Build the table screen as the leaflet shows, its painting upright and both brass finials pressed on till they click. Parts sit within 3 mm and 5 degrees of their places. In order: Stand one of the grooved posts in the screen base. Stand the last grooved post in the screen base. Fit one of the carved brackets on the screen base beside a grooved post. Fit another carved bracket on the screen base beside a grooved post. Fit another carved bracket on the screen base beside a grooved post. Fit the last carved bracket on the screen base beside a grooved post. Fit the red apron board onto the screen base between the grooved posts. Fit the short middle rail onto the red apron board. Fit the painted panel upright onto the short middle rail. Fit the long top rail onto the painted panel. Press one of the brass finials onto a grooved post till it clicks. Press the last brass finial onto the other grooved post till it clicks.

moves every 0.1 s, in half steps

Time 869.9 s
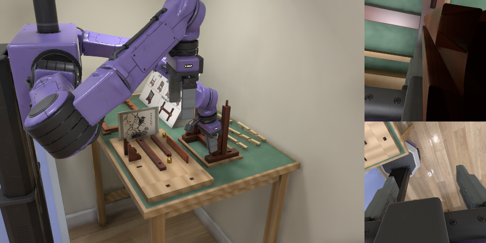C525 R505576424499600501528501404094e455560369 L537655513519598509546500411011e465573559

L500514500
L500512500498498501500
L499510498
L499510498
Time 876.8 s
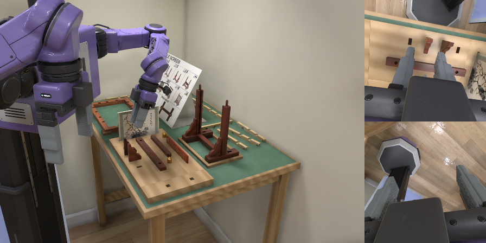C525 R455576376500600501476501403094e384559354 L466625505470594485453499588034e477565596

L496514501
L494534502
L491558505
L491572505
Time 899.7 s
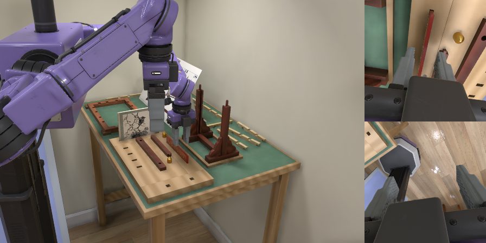C525 R491574406500600501512501401094e433559360 L506649516500600500412500453034e469559582

L500512503
L498526504
L498540504
L500544503
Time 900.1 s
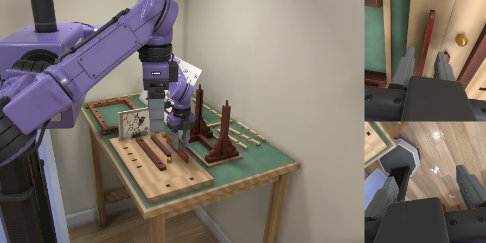C525 R491574406500600501512501401094e433559360 L506654516500600500411500454034e469561582

L500542500
L500536497e503526492
L500522497
hold
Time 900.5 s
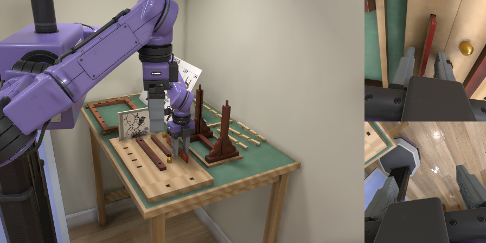C525 R491574406499600501512501401094e433559360 L506660516500600500411500453034e470565580

hold
hold
L498500501500500500466
hold
hold
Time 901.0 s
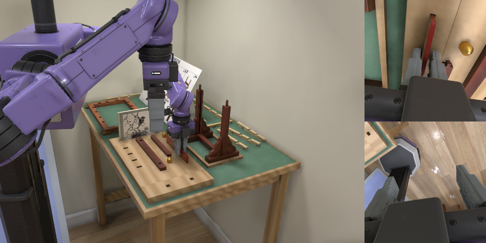C525 R491574406500600501512501401094e433559360 L506660516500600500411500454005e470565581

hold
L500496500
L501476502
L501452502
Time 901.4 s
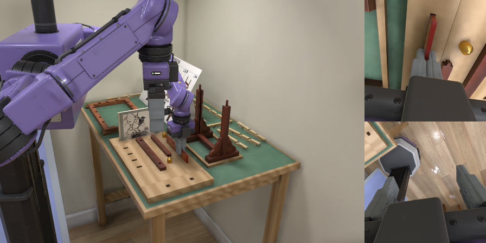C525 R491574406500600501512501401094e433559360 L506659516500600500411500454005e470565581

L507422505e493458517
L516402510e490452519
L531390518e487448519
L546388526e488450513
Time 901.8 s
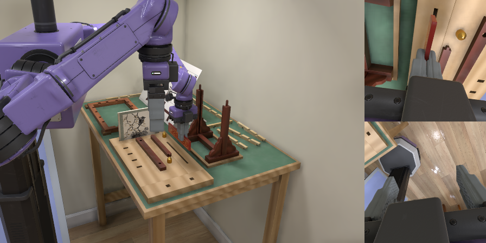C525 R491574406500600501512501401094e433559360 L508643518500600500411500454005e468556584

L560390532e489456509
L567394534e493462501
L570398537e495464497
L568396536e496464490
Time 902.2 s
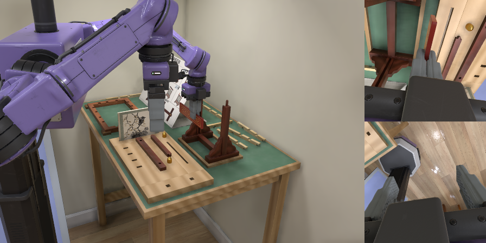C525 R491574406500600501512501401094e433559360 L520623524500600500411500454005e466549585

L564394534e498466486
L560392530e500466479
L558404527e503474473
L556420525
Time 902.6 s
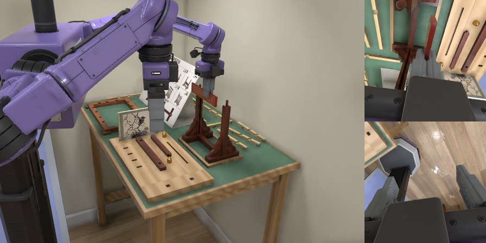C525 R491574406500600501512501401094e433559360 L531604529500600500411500454005e466543582

L548452524
L538478522
L523496514
hold
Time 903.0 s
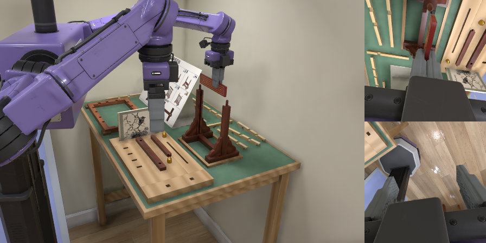C525 R492574406500600501512501401094e433559360 L539598533499600500411499453005e468542577

hold
hold
hold
hold
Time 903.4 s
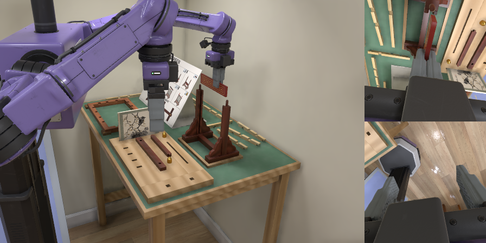C525 R491574406500600501512501401094e433559360 L539598533500600500411500454005e468542577

L500506500
L500512500
L500524500
L500530500
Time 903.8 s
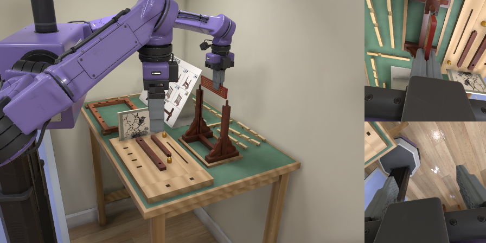C525 R491574406500600501512501401094e433559360 L539601533500600500411500454005e468543577

L500534500
L501530502
L501524502
L501516502
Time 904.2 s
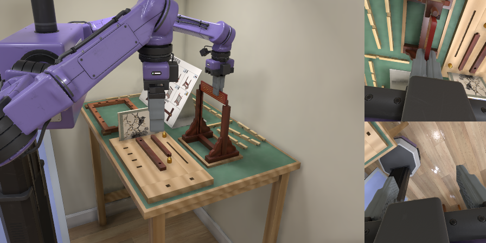C525 R491574406500600501512501401094e433559360 L539606533500600500411500453005e469545578

L498510501
hold
hold
hold
L502516499e504514502
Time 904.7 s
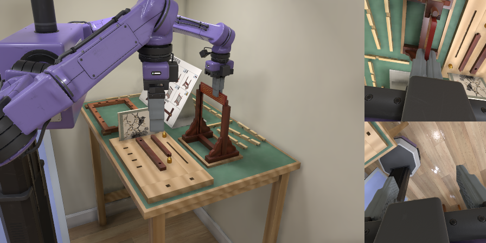C525 R491574406500600501512501401094e433559360 L539607533500600500411500454005e469545578

L502536499e505524503
L500562500
L500576503
L500592503
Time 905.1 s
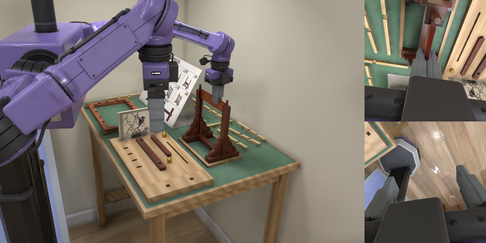C525 R491574406500600501512501401094e433559360 L539617533499600500411500454005e470550578

L500600500e507548499
L499604498e507554496
L499604498e506554495
L498600501e506548492
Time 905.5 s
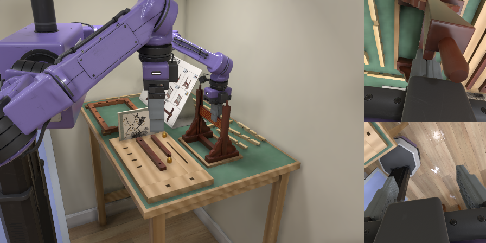C525 R491574406500600501512501401094e433559360 L539635533499600500411500454005e471560577

L498594501e502548487
L498580501e502546490
L497568500e502538487
L499550498
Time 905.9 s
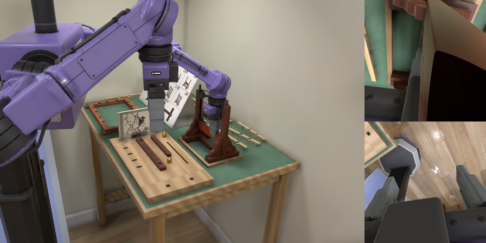C525 R491574406499600501512501401094e433559360 L539651533499600500411500454005e472568575

L500534500
L500522500
L500514500
L500508500
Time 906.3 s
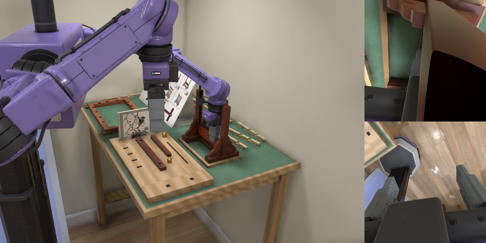C525 R491574406500600501512501401094e433559360 L539656533500600500411500454005e472571573

hold
hold
hold
hold
L500500500500500500531
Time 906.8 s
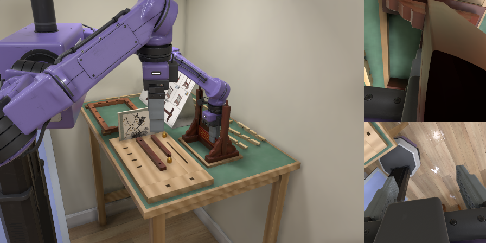C525 R491574406500600501512501401094e433559360 L539656533500600500411500454005e472571573

hold
hold
hold
L500492500
L502474499
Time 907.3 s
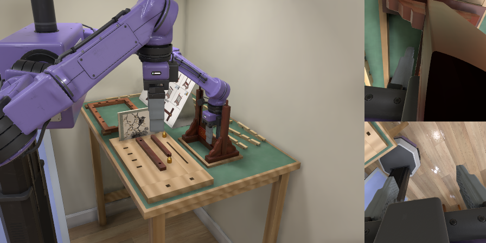C525 R491574406500600501512501401094e433559360 L539656533500600500411500454036e472571573

L497462497
L490462495
L475470493
L454478487e489476533
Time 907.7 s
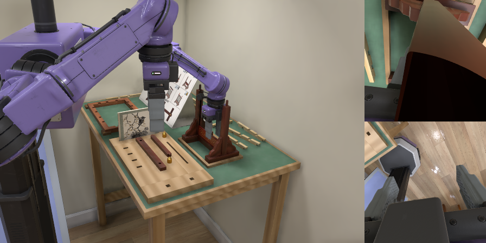C525 R491574406499600501512501401094e433559360 L538650532500600500411500454036e472566576

L432486480e484476543
L410498476e483476547
L396506472e480476544
L387510474e482478540
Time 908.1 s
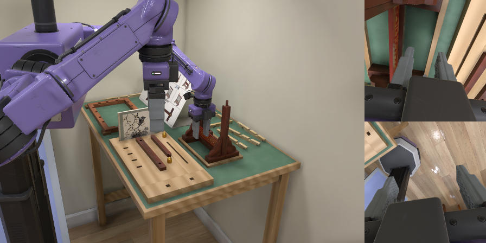C525 R491574406499600501512501401094e433559360 L523649528501600500411501454036e469561584

L385510481e479480540
L383508491e477482541
L387508495e478484538
L398506496e481488530
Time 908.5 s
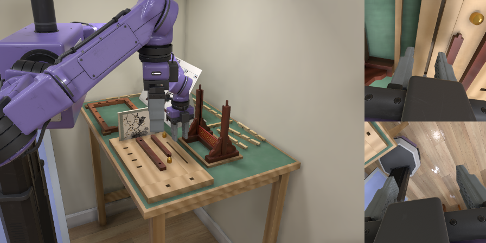C525 R491574406499600501512501401094e433559360 L502650526501600500412501453036e465558591

L418506495
L441504493
L462504493
hold
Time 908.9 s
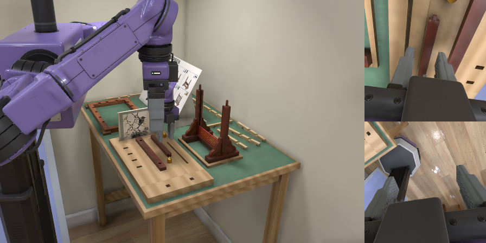C525 R491574406500600501512501401094e433559360 L490651525500600500411500454036e463556594

hold
L498500501
hold
hold
L498514501
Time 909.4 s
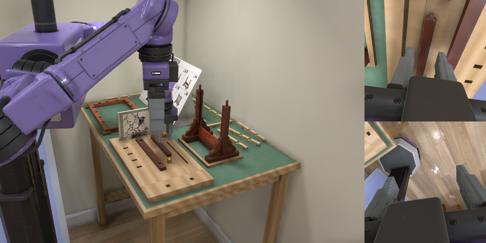C525 R491574406500600501512501401094e433559360 L489651525500600500411500454036e463556594

L498530501
L498546501
L498550501e506534495
L498544501
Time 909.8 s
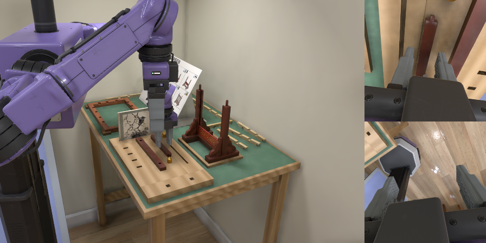C525 R491574406500600501512501401094e433559360 L489658525500600500411500454036e464560592

L498534501
hold
L500508500
hold
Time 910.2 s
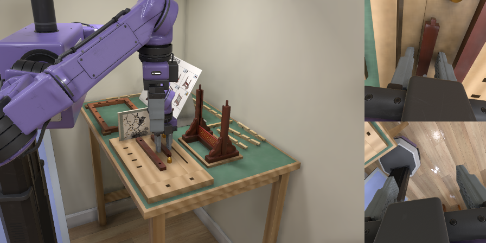C525 R491574406500600501512501401094e433559360 L489662525500600500411500453036e464563592

hold
hold
L500500500500500500464
hold
hold
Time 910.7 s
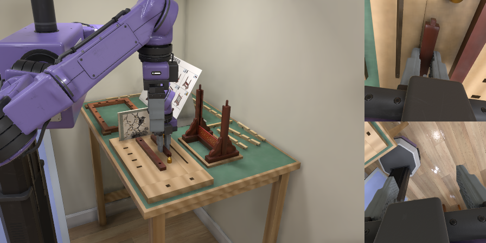C525 R491574406500600501512501401094e433559360 L489662525500600500411500453017e464563592

hold
L500488500
L500468503
L508442503
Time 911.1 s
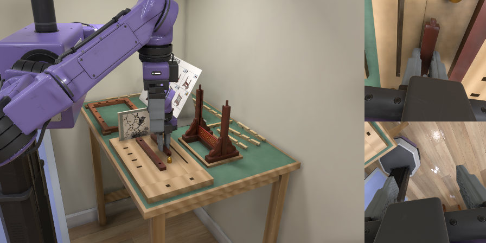C525 R492574406499600501512501401094e433559360 L489660525500600500411500454017e464561592

L520420504e488458513
L539408505e489458509
L556408509e491460505
L574412515e496464498
